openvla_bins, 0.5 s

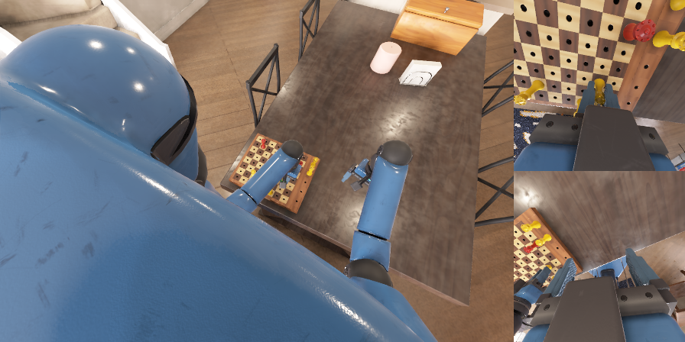R 356 57 761, 0 45 89, 72 62 -31, 94. L 118 33 926, 0 45 89, 89 41 -21, 19. Camera 911, 0 -45 -89

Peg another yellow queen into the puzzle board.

128 128 128 128 128 128 255 128 129 131 128 128 128 1
